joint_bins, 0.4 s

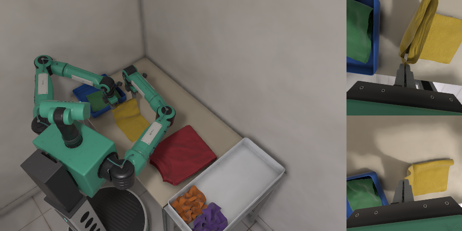R joints 86 -2 -82 70 -97 97 91, 612 124 160, 0 -1 -100, -34 -94 1, 2. L joints 105 47 -108 123 -85 79 -125, 473 191 144, -1 0 -100, -31 -95 0, 2. Torso joints 618. Base. Camera -297 -754 1543, 52 33 -79, 53 -85 0

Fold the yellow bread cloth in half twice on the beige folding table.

127 132 128 134 128 128 130 1 127 125 129 129 128 127 129 0 128 128 128 128
